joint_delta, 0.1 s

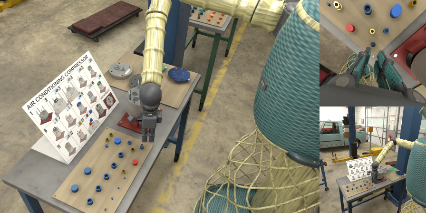R joints 95 27 58 116 80 61 85, 583 -10 75, 0 1 -100, 10 -100 -1, 20. Torso joints 825. Camera 567 762 991, -2 -72 -69, -100 -4 7

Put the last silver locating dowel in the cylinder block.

R496494495497494492461500
